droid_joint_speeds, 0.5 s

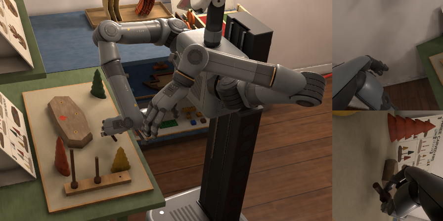R joints 102 25 -114 107 -112 101 -85, 408 -129 56, -12 -74 -66, 99 -16 -1, 7, tips 14 32 123, 25 66 125, 6 44 69, -13 40 61. L joints 67 130 -29 140 109 -75 58, 416 314 417, 0 0 -100, -96 -27 0, 96, tips 17 13 122, 29 -106 123, 6 -107 125, -18 -107 121. Torso joints 627. Camera 963 1305 1297, -40 -70 -59, -89 46 5

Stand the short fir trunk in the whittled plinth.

[0.24, 0.33, -0.02, 0.18, 0.19, -0.17, 0.05, 1.00, -0.001, 0.004, -0.001, 0.000, 0.000, 0.000, 0.000, 0.000, -0.007, 0.000, 0.004, -0.006, -0.01, -0.02, 0.01, 0.00, -0.01, -0.01, 0.01, 0.00, 0.000, 0.000, 0.000, 0.000, 0.000, 0.000, 0.000, 0.000, 0.000, 0.000, 0.000, 0.000, -0.001]
